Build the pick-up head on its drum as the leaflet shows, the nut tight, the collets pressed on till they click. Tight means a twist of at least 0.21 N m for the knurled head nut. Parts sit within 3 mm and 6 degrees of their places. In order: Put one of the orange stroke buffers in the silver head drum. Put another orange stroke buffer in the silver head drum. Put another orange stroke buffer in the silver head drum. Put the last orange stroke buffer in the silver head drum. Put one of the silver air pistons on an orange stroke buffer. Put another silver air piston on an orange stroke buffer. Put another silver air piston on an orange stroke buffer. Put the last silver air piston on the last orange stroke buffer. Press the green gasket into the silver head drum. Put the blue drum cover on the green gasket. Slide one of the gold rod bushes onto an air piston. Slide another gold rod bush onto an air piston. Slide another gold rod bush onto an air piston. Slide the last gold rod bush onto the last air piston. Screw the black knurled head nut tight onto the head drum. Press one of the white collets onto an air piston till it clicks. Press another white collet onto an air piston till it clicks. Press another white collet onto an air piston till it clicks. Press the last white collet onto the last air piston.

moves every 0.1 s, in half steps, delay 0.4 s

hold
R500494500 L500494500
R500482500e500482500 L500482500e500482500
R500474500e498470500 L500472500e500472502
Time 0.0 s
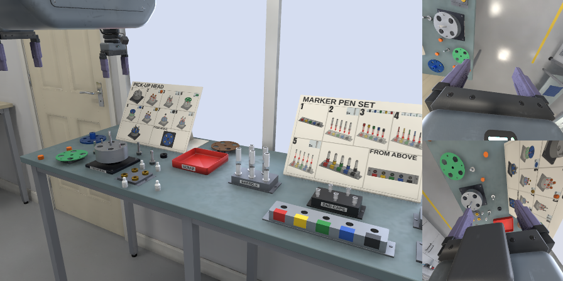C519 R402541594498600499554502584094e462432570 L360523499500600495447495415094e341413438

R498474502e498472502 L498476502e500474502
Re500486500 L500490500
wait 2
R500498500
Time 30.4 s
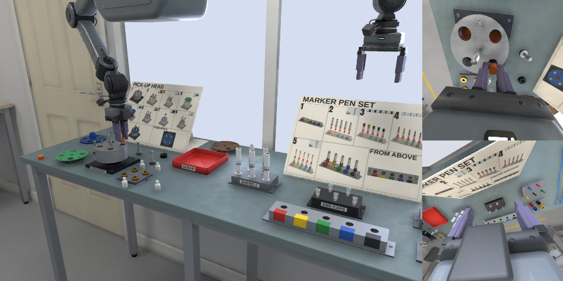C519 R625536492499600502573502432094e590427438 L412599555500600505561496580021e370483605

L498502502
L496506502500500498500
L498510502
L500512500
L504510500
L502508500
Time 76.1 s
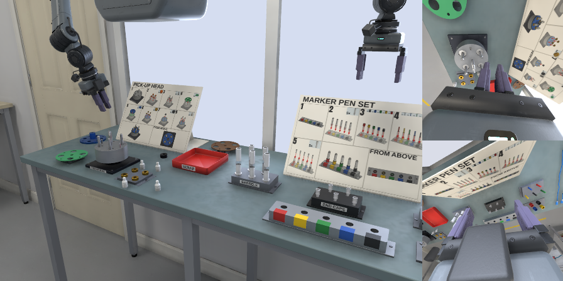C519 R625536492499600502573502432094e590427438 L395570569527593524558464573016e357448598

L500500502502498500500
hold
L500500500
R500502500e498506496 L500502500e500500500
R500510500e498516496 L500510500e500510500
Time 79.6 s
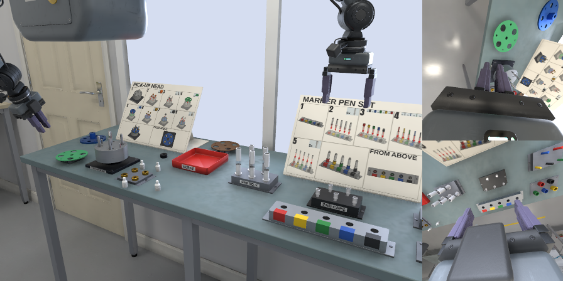C519 R590546462499600502578502437094e559438406 L351580532520588543540452578016e315463548

L490538523517498493500
L483550535525496490500
L479552538529494488500e507600487
L484542531527496490500e502582476
L486530521521496492500e498562470
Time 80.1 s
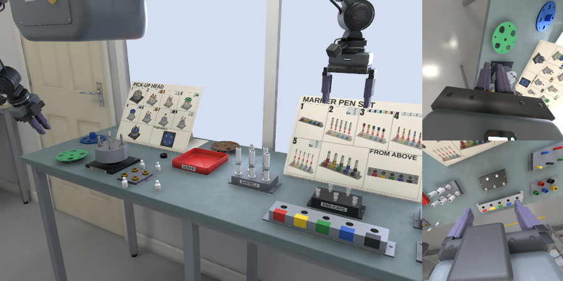C519 R590547462499600502578502437094e559438406 L350583533521586547539448576016e315466548

L490526519519496491500e493546465
L495526518519496491500e482538448
L495526514521496492500e475536432
L495524514523496492500e478538426
L499528514525496490500e484548417
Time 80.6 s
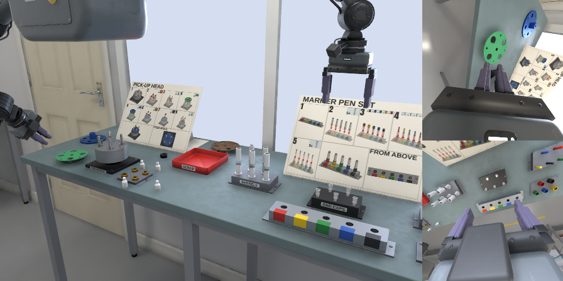C519 R590546462499600502578502437094e559438406 L345594541527570566530429563016e316488544

L505532512529494488500e494562399
L510534507533494489500e507572388
L514534505533494487500e521576385
L516532505533494487500e539580387
L518530503533494487500e561582388
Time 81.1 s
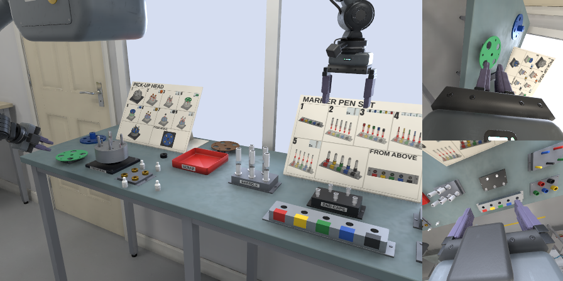C519 R590547462499600502578502437094e559438406 L345602545530552580521414547016e311499526

L516528503531494486500e582586394
L513526507531494486500e610590406
L506522504525494490500e622582431
L502518500517496493500e609564464
L498510506514498497500e601554490
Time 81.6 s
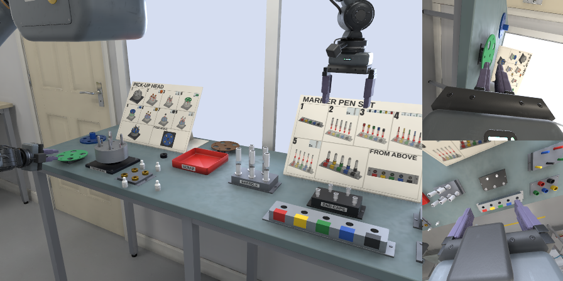C519 R590547462499600502578502437094e559438406 L348611546530520593508402518016e320521495

L500512506510498497500e594544505
L504514500506498496500e569528509
L504510498506498496500e540516507
Le516506503
hold
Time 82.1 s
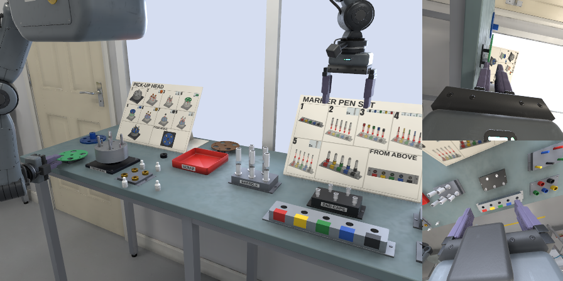C519 R590547462499600502578502437094e559438406 L349615548527499596500400499016e350541481

hold
hold
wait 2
L500500502
L502500502
hold
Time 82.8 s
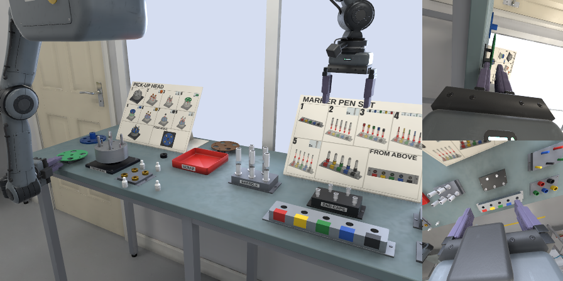C519 R590547462499600502578502437094e559438406 L350617547526495596498400495016e360545482

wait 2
L503500508
L507500515e492498503
L506498521e486496501
L505500518e486496503
L505500518e488496503
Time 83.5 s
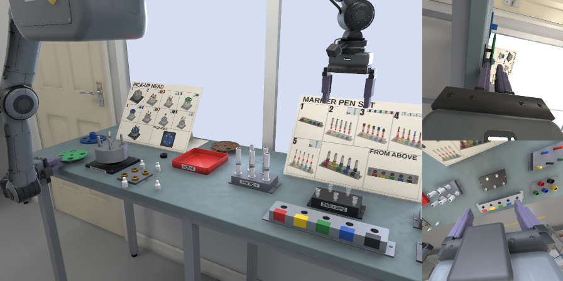C519 R590547462499600502578502437094e559438406 L350617548526495596498400496016e360545482

L505500514498498500500
L503500508
hold
hold
hold
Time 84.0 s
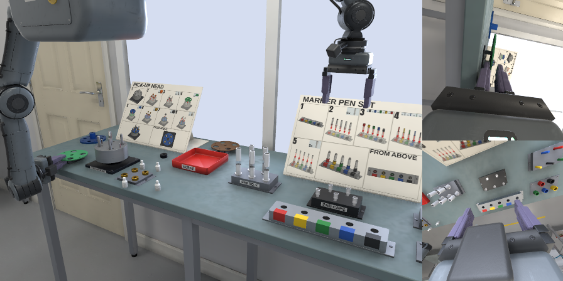C519 R590546462499600502578502437094e559438406 L352617553526495596498400496016e357544483

L500500500500500500484
hold
hold
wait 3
L500484502502502500500e469486490
L500460502e418458476
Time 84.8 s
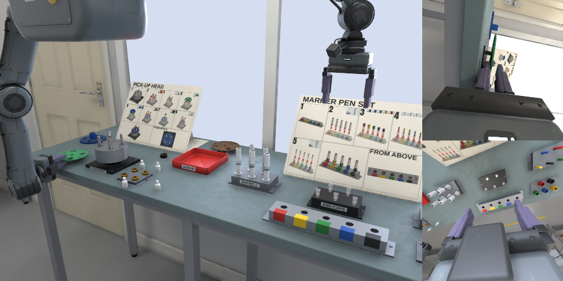C519 R590547462499600502578502437094e559438406 L352617554525496597498400496010e356544483

L504442496e390436469
L519430489e395428478
L533424487500500500500e413430483
L548424482e436436475
L566426477e456446467
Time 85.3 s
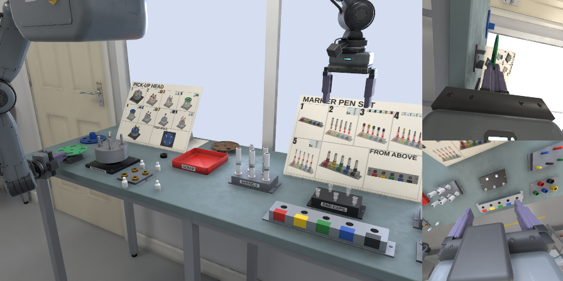C519 R590546462499600502578502437094e559438406 L352612554526495596498400496003e348540480

L582432474e474462474
L588442473
L594456473
L599470470
L597486471
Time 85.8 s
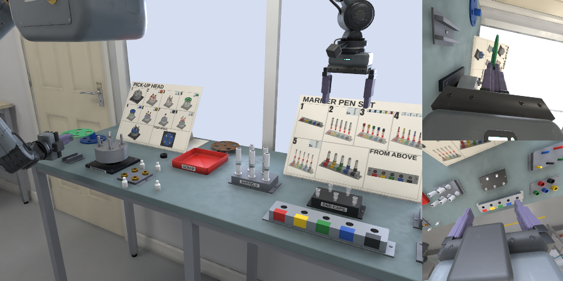C519 R590547462499600502578502437094e559438406 L365592549525496597499400497002e326521473

L584502472
L560514481
L533520491500500500500
L514516497
L504510500
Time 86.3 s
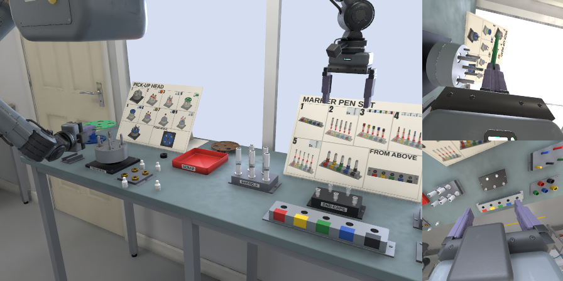C519 R590547462499600502578502437094e559438406 L391583542526496597498400496002e328522469

hold
hold
L500506500
L500514500500498498500
L500516500
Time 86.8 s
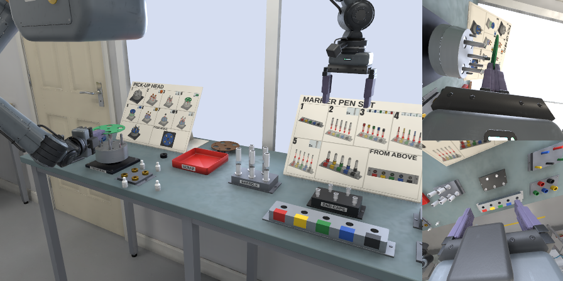C519 R590546462499600502578502437094e559438406 L398587540526496597498400496002e335527467

L500514500
hold
hold
hold
L498530502
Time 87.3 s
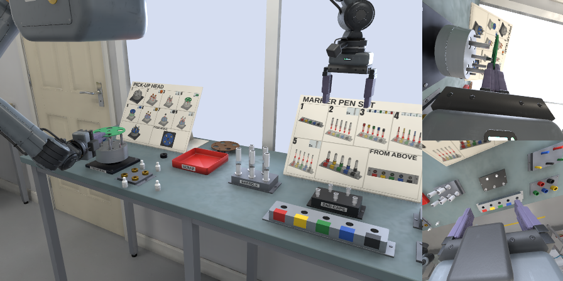C519 R590546462499600502578502437094e559438406 L398590540525495597497400496002e338528466

L498556502502500502500
L500546500
L500532500
L498514500
L500508500498500500500
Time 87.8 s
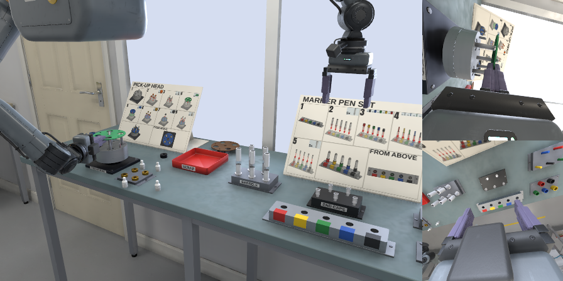C519 R590547462499600502578502437094e559438406 L398594540525494597497400495003e340530466

hold
hold
L498500500502500500515
L498500500502500500507
hold
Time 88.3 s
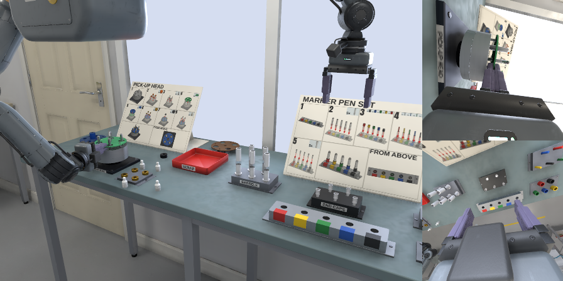C519 R590546462499600502578502437094e559438406 L398600540525496597498400496003e346533466

hold
hold
hold
hold
L498502494
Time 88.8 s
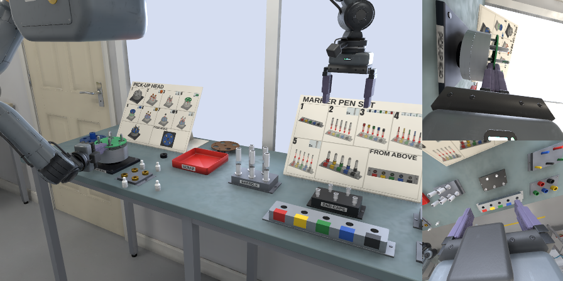C519 R590546462499600502578502437094e559438406 L398600540525495597498400495004e346534466

L497502488
L494502479e504492480
L492502471e504488472
L491500467e502488474
L491496465e500488480
L488488469
L492482475
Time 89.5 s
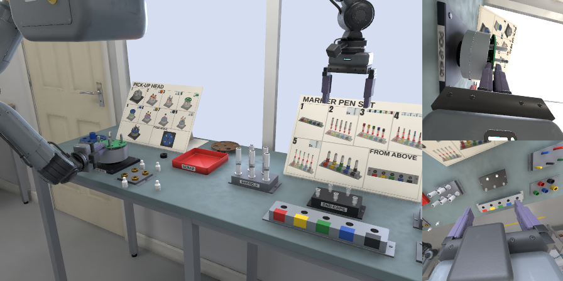C519 R590547462499600502578502437094e559438406 L397600538525495597498400495009e346533464

L495488484
hold
hold
hold
L495480518492502505533
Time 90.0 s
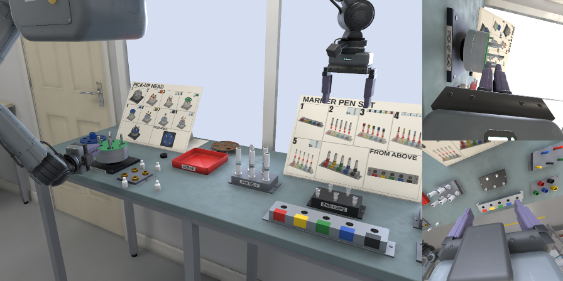C519 R590547462499600502578502437094e559438406 L395598530525495597499400495009e345529459

L489458535481504511500
L480446551475508514500
L479446561471510516500
L478454571469510518500
L474466580469508518500
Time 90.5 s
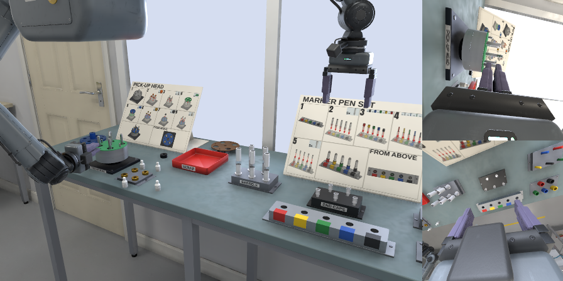C519 R591546462499600502578502437094e559438406 L394596530525498597500400498009e341527460

L471480586469508518500
L469492588469508518500
L465502590469508518500
L465508586471508518500
L472512572475508514500e492426648
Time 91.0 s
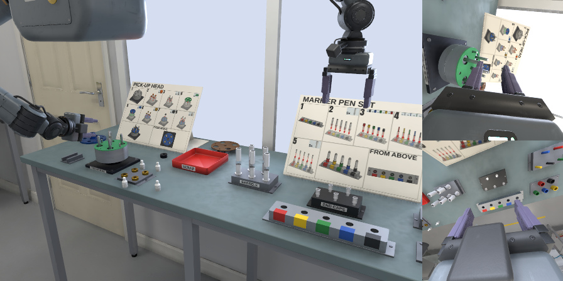C519 R590547462499600502578502437094e559438406 L388583548531529591516404525042e314509480

L480514555479506510500e517424670
L482512547483504511500e546424680
L484512547485504511500e571422674
L484514553483504511500
L484516555481504511500e596426630
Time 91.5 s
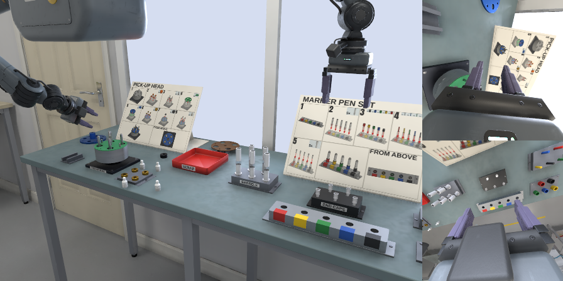C519 R590547462499600502578502437094e559438406 L379583571531557576533418548042e304490515

L484518555481504511500e578434584
Re500500500 L477522564477506514500e549444544
L470530576473508518500e515466511
L464530579471506518500e489496489
L465530569471506518500e461530465
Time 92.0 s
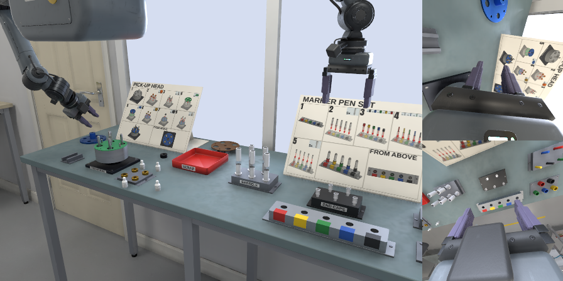C519 R590547462499600502578502437094e559438406 L375587585528571564542431558042e324469558

L469526562475506516500e444578442
L474524548479504512500e447612430
L481522537481504511500e474620442
L483524533481504511500e506608470
L487524539483506511500e533598495
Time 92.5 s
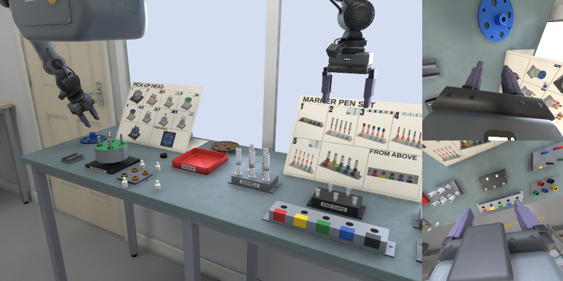C519 R590546462499600502578502437094e559438406 L367595605520588544555453569042e325465560

L480528545481506513500e555594512
L478532546479506512500e578586530
L482530547481504513500e593568543
L483528541483504513500e596542552
L483526535485504511500
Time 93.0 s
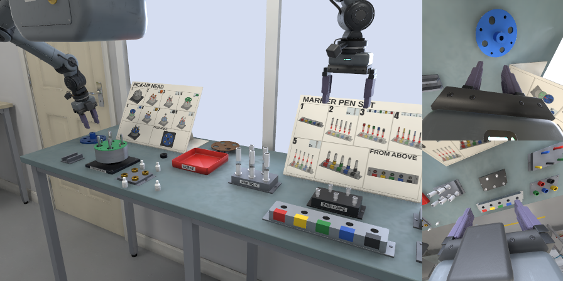C519 R590547462499600502578502437094e559438406 L361601618512596527562471573042e321494548

L486522527487504507500
L489516517492502505500
L493508508
hold
hold
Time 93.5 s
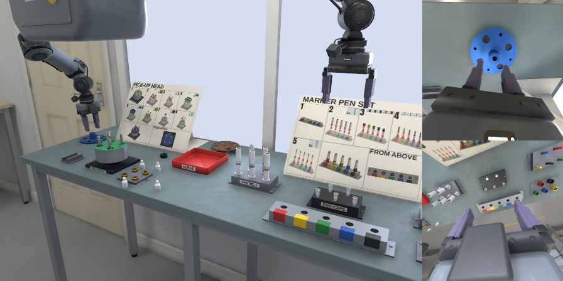C519 R590547462499600502578502437094e559438406 L357609629504600509567491574042e346509560

L498500502
hold
L498502502
L498510504500500502500
L496518504
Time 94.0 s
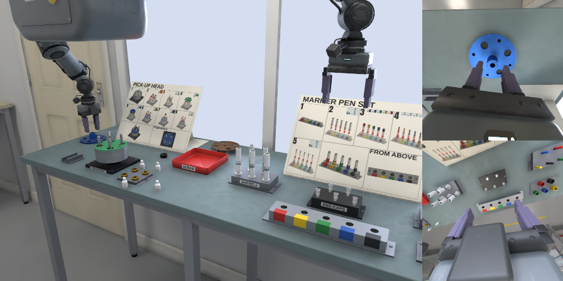C519 R590547462499600502578502437094e559438406 L356612631502600505568495573042e355509565

L498524506502500502500
L496530506
L502530500500500500500e541500511
L504522496e499512492
L494512494e487514489
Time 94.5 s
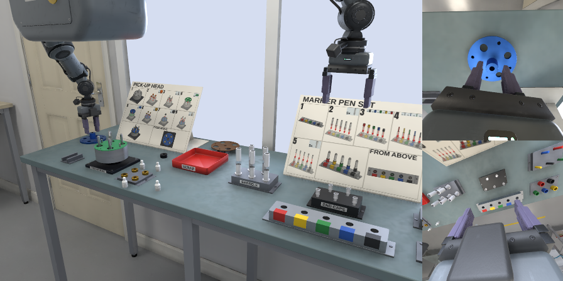C519 R590546462499600502578502437094e559438406 L355614632501600505568496573042e359508567

Le494506496
L502500504
hold
hold
L500500502500500500460
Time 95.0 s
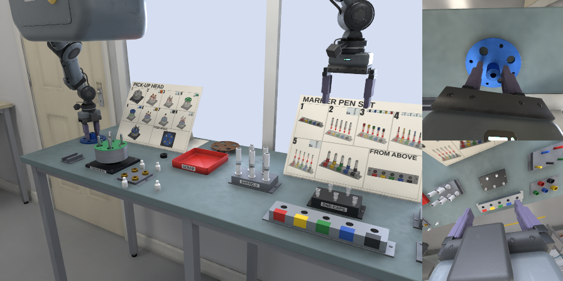C519 R590547462499600502578502437094e559438406 L355620632501600505568496573042e365510568

L500500500500500500460
L500500500500500500460
hold
hold
L500500500500500500468
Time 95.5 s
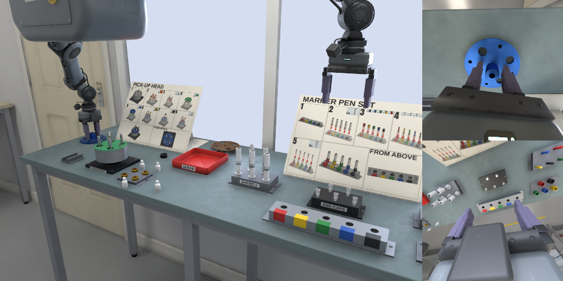C519 R590547462499600502578502437094e559438406 L355620632501600505568496573042e366510569

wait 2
L500496502
L500480502502498500500
L505460492500496500500
L510454475
L519452463498496498500
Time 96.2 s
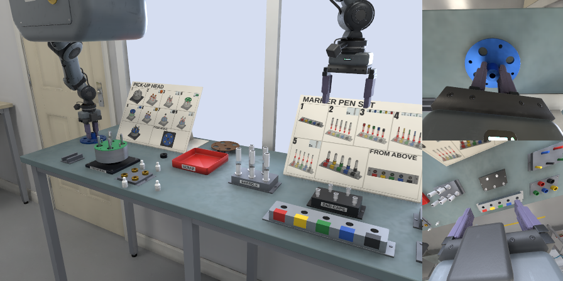C519 R590547462499600502578502437094e559438406 L355620632501600505568496573027e366510569

L526452456500494498500
L528452448500492500500
L535450435498492500500
L542446423500490498500e437478463
L547450417500490498500e438456477
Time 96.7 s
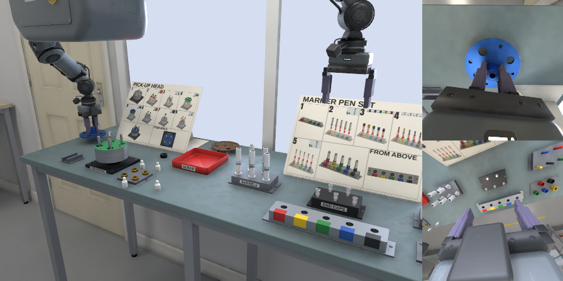C519 R590547462499600502578502437094e559438406 L357611628500600505566496575027e349512560

L551456416498490500500e448440494
L553458414498490500500e459430507
L555458412498490498500e471430512
L555460408498490498500e479450506
L555462410500490498500e489464507
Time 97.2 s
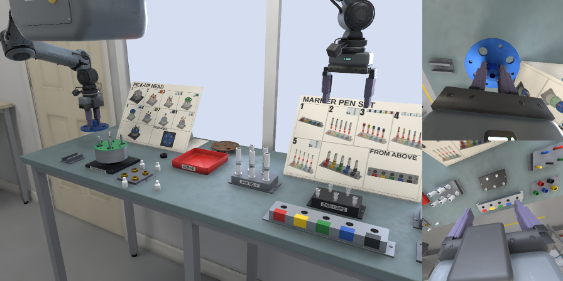C519 R590546462499600502578502437094e559438406 L367597609500600506560495580027e330506550

L555464410500490500500e499474512
L555466412498490500500e509484517
L557472412498490498500e515496517
L555476412500490498500e523510518
L553484418500492500500e531524520
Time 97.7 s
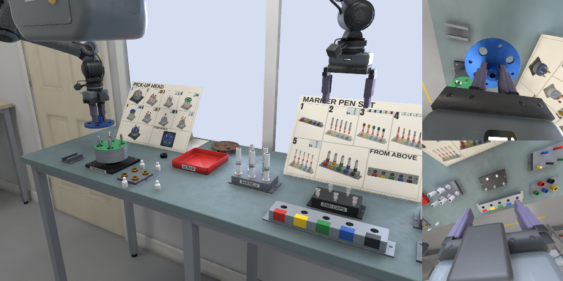C519 R590547462499600502578502437094e559438406 L382587584500600506552495585027e323491552

L546494429500492500500e535530519
L530506452e525522512
L514514473498498500500e515510509
L505512490498498500500e508500507
L502506500e502496504
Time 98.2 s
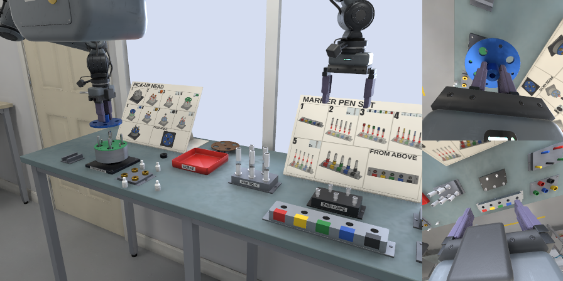C519 R590547462499600502578502437094e559438406 L397580560499600505544495590027e328492556

hold
hold
L498498500
L496504498
L494510496
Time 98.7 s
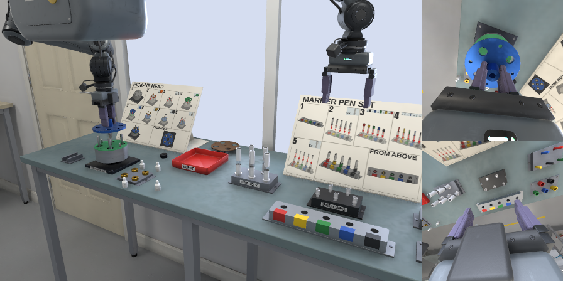C519 R590546462499600502578502437094e559438406 L401583553499600505541496591027e332495559

L496512498
L498512500
L500510500
L500508500
L500504500
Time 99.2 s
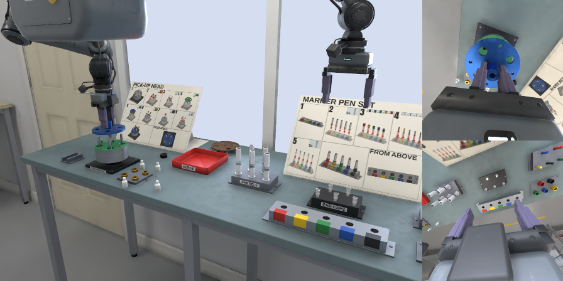C519 R590547462499600502578502437094e559438406 L400585552499600505541496591027e332495558

hold
hold
L502528500502500498500
L502554498
L502550496
